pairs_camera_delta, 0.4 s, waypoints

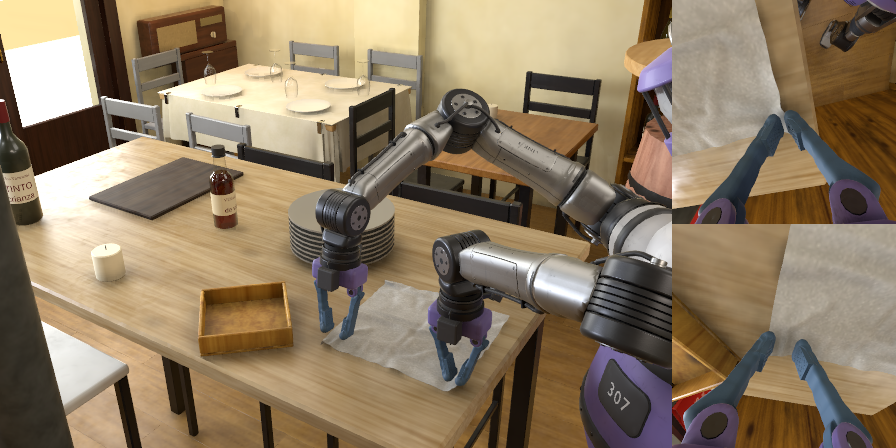R 2 178 1189, -5 94 33, 83 22 -52, 24. L 189 234 1070, 3 90 44, 82 23 -52, 4. Camera 711, -3 -90 -44

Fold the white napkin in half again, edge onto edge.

R: position x=+13 y=-30 z=+5 rotation rx=+1.0 ry=+19.8 rz=+7.3 grip=-1 | L: position x=+10 y=-31 z=+9 rotation rx=+0.6 ry=+18.4 rz=+9.1 grip=+18
